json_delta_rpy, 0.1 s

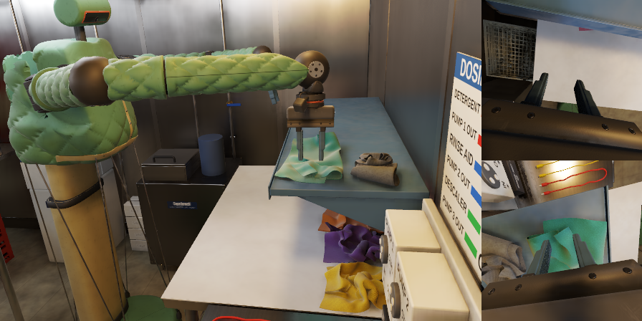R 987 -410 1310, 1 -13 -99, -100 -7 0, 39. L 725 417 1275, 24 0 -97, 0 -100 0, 46. Base. Camera 1104 -1336 1646, -29 89 -34, 96 28 -8

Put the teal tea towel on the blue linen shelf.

{"right": {"position": {"x": 1.9, "y": -0.2, "z": -5.9}, "rotation": {"roll": -0.1, "pitch": -0.1, "yaw": 0.0}}, "left": {"grip": 0.51}}
